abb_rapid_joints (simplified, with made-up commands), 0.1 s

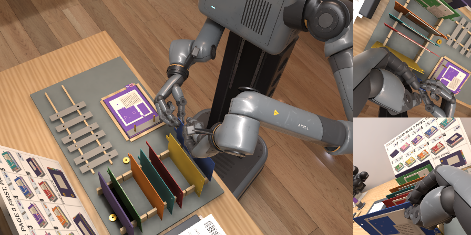R joints -46 0 -45 132 -5 -21 55, 386 22 164, 39 85 -35, 91 -41 2, 0, tips 16 42 122, 24 54 124, 6 53 124, -14 43 56. L joints 30 57 -23 125 99 -91 111, 432 85 257, -50 -79 -36, -34 -20 92, 5, tips 17 -36 124, 24 -58 124, 6 -58 124, -14 -58 121. Torso joints 730. Camera 903 357 1091, -47 -31 -83, -63 77 6
T_ROB_R: MoveAbsJ [-46.4,-0.4,-44.9,132.5,-4.7,-21.2,54.9], v10, fine, tool0;
T_ROB_R: g_MoveTo 0.0;
T_ROB_R: Set_thumb [16.0,41.9,122.4];
T_ROB_R: Set_index [24.1,53.6,124.0];
T_ROB_R: Set_middle [5.6,53.4,123.8];
T_ROB_R: Set_ring [-13.5,42.7,56.5];
T_ROB_L: MoveAbsJ [29.8,57.3,-23.3,124.5,99.0,-91.4,111.2], v10, fine, tool0;
T_ROB_L: g_MoveTo 5.4;
T_ROB_L: Set_thumb [16.7,-35.8,123.6];
T_ROB_L: Set_index [24.5,-57.6,124.3];
T_ROB_L: Set_middle [5.6,-57.9,124.5];
T_ROB_L: Set_ring [-13.5,-57.9,121.3];
Set_torso [729.8];

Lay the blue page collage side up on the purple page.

T_ROB_R: MoveAbsJ [-40.5,9.9,-40.4,137.6,-2.6,-28.8,66.9], v500, fine, tool0;
T_ROB_R: Set_thumb [21.1,70.9,107.4];
T_ROB_R: Set_index [23.0,37.4,116.1];
T_ROB_R: Set_middle [5.6,38.5,115.6];
T_ROB_R: Set_ring [-13.4,42.3,56.8];
T_ROB_L: MoveAbsJ [30.1,57.1,-23.5,124.5,98.9,-91.5,111.4], v20, fine, tool0;
T_ROB_L: Set_thumb [17.3,-36.4,123.2];
T_ROB_L: Set_index [24.3,-57.0,124.5];
T_ROB_L: Set_middle [5.6,-58.0,124.5];
T_ROB_L: Set_ring [-13.9,-57.8,121.3];
